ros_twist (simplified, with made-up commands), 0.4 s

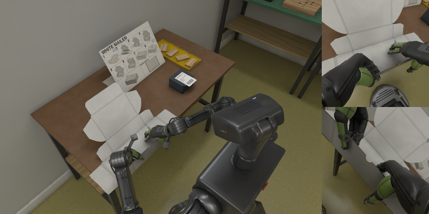R 442 -51 874, 2 1 -100, 95 30 2, 96, tips 15 -12 123, 21 106 124, 4 104 124, -13 107 122, -28 104 102. L 432 75 915, -37 -52 -77, -92 11 37, 2, tips 14 -35 124, 20 -52 125, 4 -53 125, -13 -52 122, -28 -48 108. Base. Camera -44 455 1984, 44 -49 -76, -75 -66 0

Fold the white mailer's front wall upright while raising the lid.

right_twist: {linear: {x: 0.000, y: 0.000, z: 0.000}, angular: {x: 0.00, y: 0.00, z: 0.00}}
right_gripper: {position: 0.096}
right_thumb: {thumb_x: 0.000, thumb_y: 0.000, thumb_z: 0.000}
right_index: {index_x: 0.000, index_y: 0.000, index_z: 0.000}
right_middle: {middle_x: 0.000, middle_y: 0.004, middle_z: 0.003}
right_ring: {ring_x: 0.000, ring_y: 0.000, ring_z: 0.000}
right_little: {little_x: 0.000, little_y: 0.000, little_z: 0.000}
left_twist: {linear: {x: 0.000, y: 0.000, z: 0.000}, angular: {x: 0.00, y: 0.00, z: 0.00}}
left_gripper: {position: 0.051}
left_thumb: {thumb_x: 0.003, thumb_y: 0.071, thumb_z: -0.003}
left_index: {index_x: -0.001, index_y: -0.058, index_z: 0.002}
left_middle: {middle_x: 0.000, middle_y: -0.046, middle_z: 0.000}
left_ring: {ring_x: 0.000, ring_y: -0.059, ring_z: 0.000}
left_little: {little_x: -0.004, little_y: -0.068, little_z: 0.005}
cmd_vel: {linear: {x: 0.000, y: 0.000}, angular: {z: 0.000}}
